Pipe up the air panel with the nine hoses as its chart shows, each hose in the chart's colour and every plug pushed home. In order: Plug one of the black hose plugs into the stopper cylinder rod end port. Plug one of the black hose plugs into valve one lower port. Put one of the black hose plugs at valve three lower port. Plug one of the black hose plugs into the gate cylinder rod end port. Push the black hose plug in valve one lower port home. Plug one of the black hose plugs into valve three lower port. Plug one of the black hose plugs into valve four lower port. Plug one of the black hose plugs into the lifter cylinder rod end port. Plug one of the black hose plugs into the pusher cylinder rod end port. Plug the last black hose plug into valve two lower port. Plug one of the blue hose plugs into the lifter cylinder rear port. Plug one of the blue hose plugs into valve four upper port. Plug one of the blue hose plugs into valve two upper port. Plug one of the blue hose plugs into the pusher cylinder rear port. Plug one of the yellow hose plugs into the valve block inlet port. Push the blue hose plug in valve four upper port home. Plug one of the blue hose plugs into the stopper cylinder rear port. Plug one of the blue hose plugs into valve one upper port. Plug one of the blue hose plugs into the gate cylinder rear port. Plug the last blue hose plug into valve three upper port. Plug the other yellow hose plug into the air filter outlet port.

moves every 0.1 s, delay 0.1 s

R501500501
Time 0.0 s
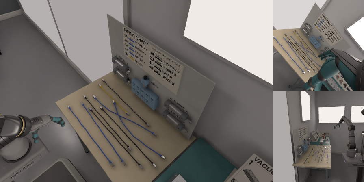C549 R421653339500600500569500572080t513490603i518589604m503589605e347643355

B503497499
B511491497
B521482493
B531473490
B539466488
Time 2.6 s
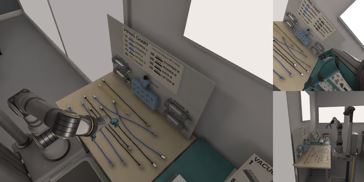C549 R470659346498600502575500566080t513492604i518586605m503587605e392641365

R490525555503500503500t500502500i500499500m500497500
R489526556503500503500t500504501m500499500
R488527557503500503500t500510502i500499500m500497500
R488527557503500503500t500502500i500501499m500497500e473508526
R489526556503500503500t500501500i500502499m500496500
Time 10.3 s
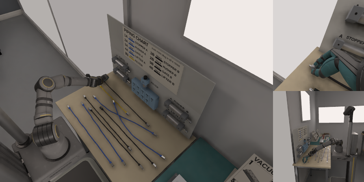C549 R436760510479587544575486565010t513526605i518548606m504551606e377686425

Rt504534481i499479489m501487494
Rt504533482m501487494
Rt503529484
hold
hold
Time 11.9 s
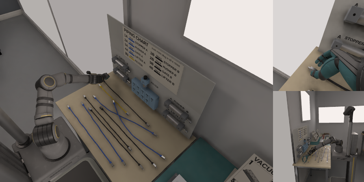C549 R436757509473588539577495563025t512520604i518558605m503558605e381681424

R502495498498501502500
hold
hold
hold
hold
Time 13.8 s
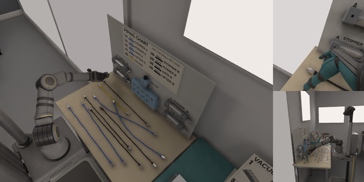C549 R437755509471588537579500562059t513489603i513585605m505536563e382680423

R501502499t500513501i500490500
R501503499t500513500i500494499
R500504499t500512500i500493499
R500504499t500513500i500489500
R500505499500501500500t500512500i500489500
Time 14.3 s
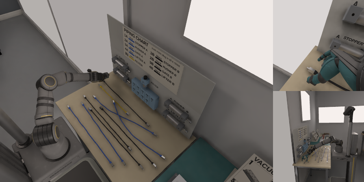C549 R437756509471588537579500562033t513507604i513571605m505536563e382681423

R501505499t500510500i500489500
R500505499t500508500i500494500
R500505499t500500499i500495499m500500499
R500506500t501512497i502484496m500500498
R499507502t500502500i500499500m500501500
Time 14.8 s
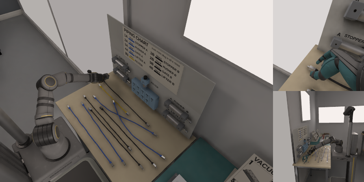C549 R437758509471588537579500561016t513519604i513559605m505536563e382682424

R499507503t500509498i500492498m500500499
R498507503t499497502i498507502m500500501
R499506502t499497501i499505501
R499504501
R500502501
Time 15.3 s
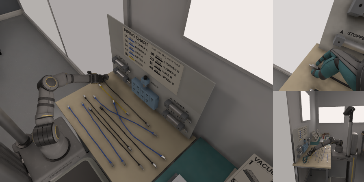C549 R436761510471588537579500561010t513523604i513555605m505536562e382684425

Rt500499500
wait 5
R500501500
hold
hold
Rt500502500i500497500
Rt500505500i500495500
Ri500495500
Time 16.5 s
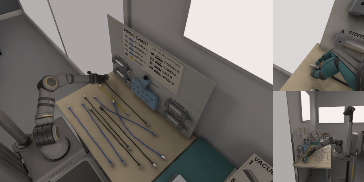C549 R436761510471588537579500561012t513521604i513557605m505536562e382684425

Ri500494500
Rt500505500i501494500
Ri501494500
Rt499501500i500497500
Rt500506498i501494497m500500499
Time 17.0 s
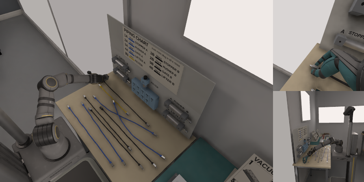C549 R436761510471588537579500561006t513525605i513551606m505536562e382684425

Rt500511496i501489495m500500497
Rt501514495i502486494
Ri502488496m500500497
Rt500511497i501491498m500500497
Rt501512496i502491497
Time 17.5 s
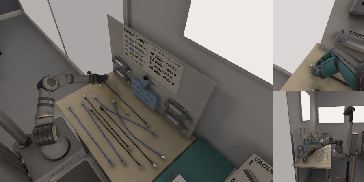C549 R435761510471588537579500561002t513527604i514546604m505537559e382684425

Rt500510497i501493497m500500497
Rt501511497i502491496
Rt500506498i501495498m500500497
Rt500505499i501496499
Rt500504499i500498499m500500498
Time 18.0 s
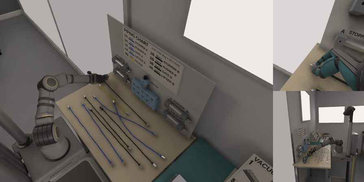C549 R435762510471588537579500561001t514528604i514547605m505537555e382684425

Ri500497499m500501499
hold
Rt500503499
Rt500504499i500495499m500500501
hold
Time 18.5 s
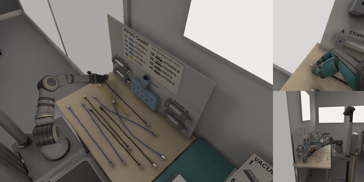C549 R436762510471588537579500561002t514528604i514548605m505538554e382684425

hold
Rt500506499i501494498
Rt500508498i501493497m500500499
Ri501492497
Rt501510497i502491497m500500498
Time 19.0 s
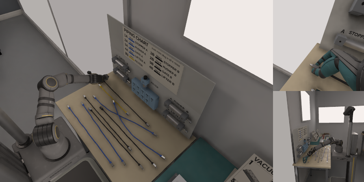C549 R435761510471588537579500561001t514528604i514547605m505537554e382684425

Rt501511496i502490496
Rt501512496i502489496
hold
hold
Rt501512496i502488495
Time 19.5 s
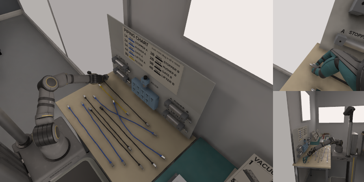C549 R435762510471588537579500561001t514529604i514547605m505537553e382684425

Rt500511497i501490496
Rt500510497i501491497
Rt501512496i502489496
R501499499t501516494i503485493
R501497499t501519493i503482492
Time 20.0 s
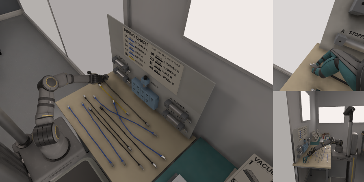C549 R435761510471588537579500561001t514529604i514547605m505537553e382684425

R501495499t501517493i502483492
R501492500t502511497i500490496
R501490500
R501489499t504511497
R501488498500501501500i501490496
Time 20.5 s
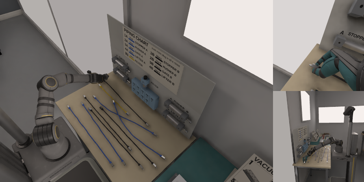C549 R436759510471588537579500561001t513529604i514546605m505537553e381683424

R502488496500503501500
R503487493500506500500
R505487489500510500500
R507486485500514500500
R509486481500517500500
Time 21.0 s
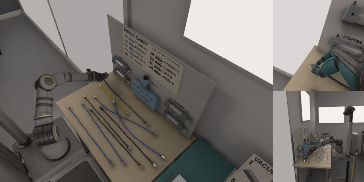C549 R436755509473588539582500557001t514529604i514547605m505537553e380680423

R509485479500520500500
R509485478500521500500t501513496i502489496
R510486478500522500500
R510486479500521500500
R509487481500519500500i502488495
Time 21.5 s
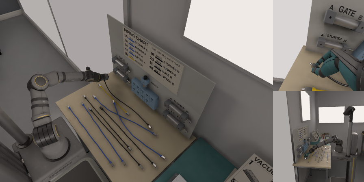C549 R440749501484588544594501533000t514529604i514547605m505537553e372677419

R507489483500516500500t501514494i502485493
R506492488500512499500t502517493i503482492
R504495492500508499500t501511496i502489496m500501500
R503497496500505500500i502490496
Rt501510496
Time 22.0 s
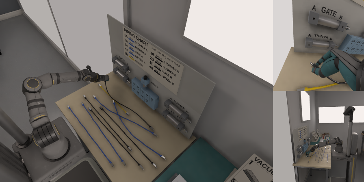C549 R443746495494588547599500513000t514529604i513547605m505538553e364682418

hold
hold
hold
hold
hold
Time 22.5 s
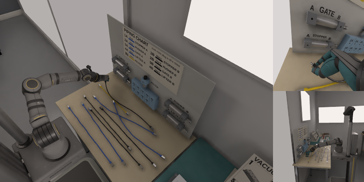C549 R443745495494588547599501511001t514529604i514547605m505538553e363683418

hold
hold
hold
hold
hold
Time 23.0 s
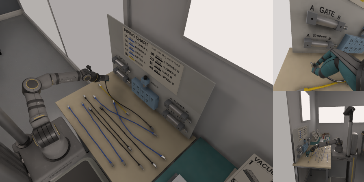C549 R443745495494588547599501511001t514529604i514547605m505538553e363683418

hold
hold
hold
hold
hold
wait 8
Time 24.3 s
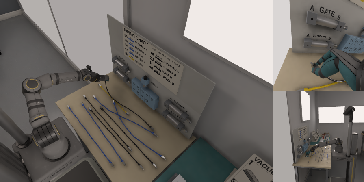C549 R443745495494588547599501511001t514529604i514547605m505538553e363683418

hold
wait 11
Rt500511497
hold
hold
hold
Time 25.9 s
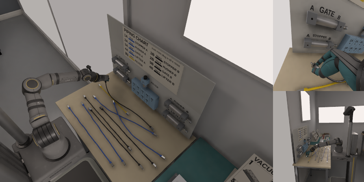C549 R443745495494588547599501511001t514529604i514547605m505538553e363683418

R502500498500502500500
R504499497500504500500
R506499495501508500500
R509499494501512500500
R512499492501517500500e493520504
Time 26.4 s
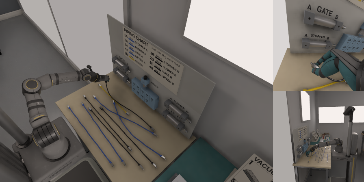C549 R445745493498588548600501504001t513529604i514547605m505538553e362686419

R515499490501520499500e495521505
R517498489502522499500e498519505
R518498489502523499500e501518506
R518498489502523499500e504517507
R518498490501523499500e507514507
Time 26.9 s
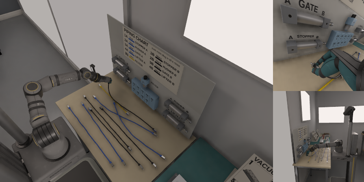C549 R451745490511587548597500478001t513529604i514547605m505538553e361692420

R517499491501522499500
R518499491501522499500e514509508
R518499492502521499500
R520499494502520499500e520503508
R520499496501518500500
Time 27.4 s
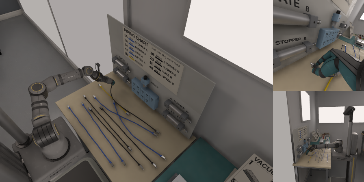C549 R459744486527586544585500447001t513529604i514547605m505538553e366697424

R521500499501516500500e527500509
R521501500501515500500e529500509
R522502501501514499500t502511496
R520501502501512499500e529502507
R518501501501511499500
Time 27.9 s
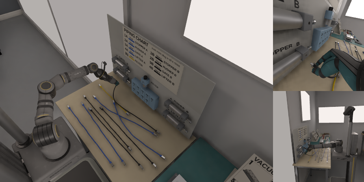C549 R466745486536585538573500432001t513529604i514547605m505538553e375697427

R514500501501508500500
R510500500501506500500e516499502
hold
hold
hold
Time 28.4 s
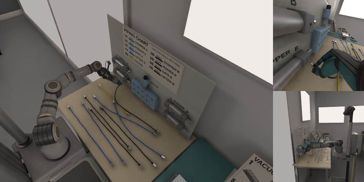C549 R471745487540585536566500425001t513529604i514547605m505538553e383698429

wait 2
R502500500500501500500
R502500501500502500500e508500501
R504500502500504500500
R506499503500505500500
R506499503500505500500e519501502
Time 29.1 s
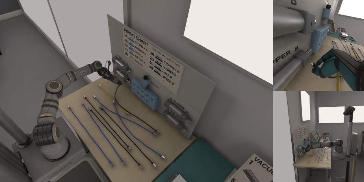C549 R472745487541584534564500423001t513529604i514547605m505538553e387698429

R506500503500504500500
R505499503t503511496
R504500502e511498500
R504499501
R503499501
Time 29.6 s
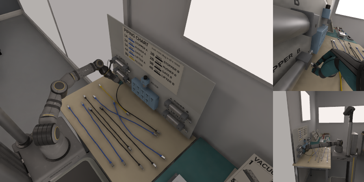C549 R473745489542585532561500420001t514529604i514547605m505538553e392698429

hold
hold
Rt503513496
Rt503515495i502486495
Rt504518493i503484493
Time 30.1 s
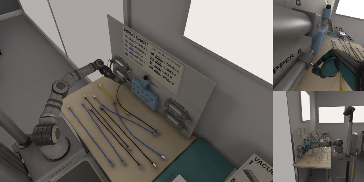C549 R474745489542584533561500420001t513529604i514547605m505538553e393698429

Rt504520492i504481492
Rt505523490i505478489
R501499500t505524489i505477488
R501498500
R501498500501500499500
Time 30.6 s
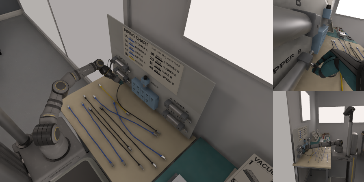C549 R474745489542585533561500420000t513530604i514547605m505538553e393698429

R501497500
hold
R501497500501500499500
R501497500502500498500
R501496500
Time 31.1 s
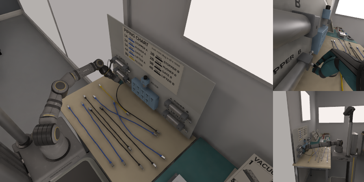C549 R474745489544584533561500420000t513530604i514547605m505538553e392698429

hold
R501496500501500499500
R501496500501500499500e498495499
R501496500502500498500
R501495500
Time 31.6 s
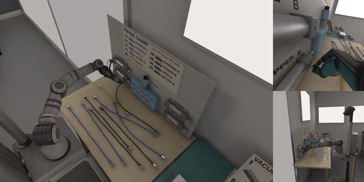C549 R474744489545583534560500420000t513530604i514547605m505538553e391698429

Re500494499
R501495501501500499500
R501496501502500498500
R501496501
hold
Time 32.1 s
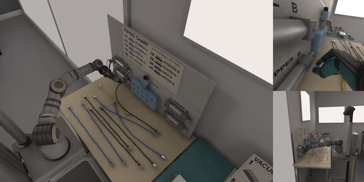C549 R474743489546581536560501420000t512530604i514547605m505538553e390696429

hold
hold
hold
hold
R502498501
hold
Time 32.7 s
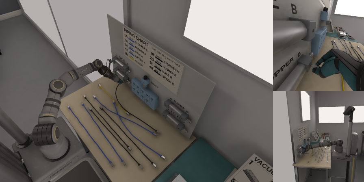C549 R474743489547581536560501420000t512530603i513547605m505538553e390696429

R503499502
hold
R504499502
Rt508523489
R504499503
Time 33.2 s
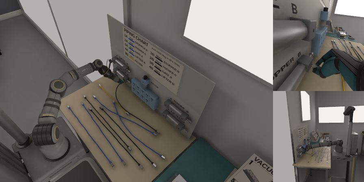C549 R474743489547581536560501420000t512530603i513547605m505538553e390696429

R504499503
hold
hold
hold
R504499502t509526486i506472484
R505499503t510529484i507470481
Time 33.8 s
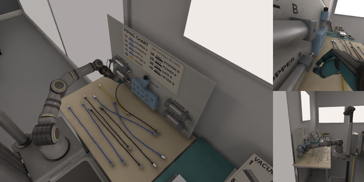C549 R474743490547581536560501420000t511531603i513547605m505538553e391696429

Ri508469481
R506499504t510529484
R506499504
R507499504
R507499504
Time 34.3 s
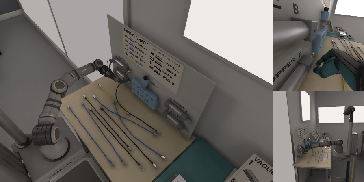C549 R474743490547581536560501420000t510531603i513547605m505538553e392697429

Rt506529484i507468479
R506500504
hold
R504501503500499500500
Rt512527485
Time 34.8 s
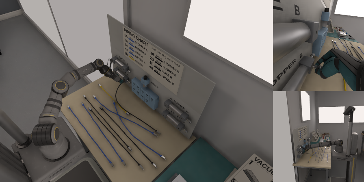C549 R475743490547581536560501420000t505533602i514547605m505538553e393697429

hold
hold
Rt512524488i506471483
R502501502t512522490i506474485
Rt512520492i505475487
R501501501t512519492i505476488
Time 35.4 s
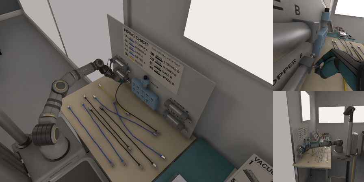C549 R475743490547581536560501420000t506533602i513547605m505538553e393697429

R500501500t511518493i505477489
R499500499i505478489
R499500499t510518493
R499500499i504479490
Ri504480490
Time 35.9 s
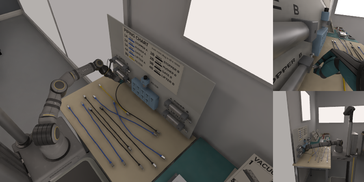C549 R475743490547581536561501420000t509530603i514547605m505538553e391696429

hold
hold
Rt507516494i503483492
Rt507511496i502487495
Rt506508498i501491497
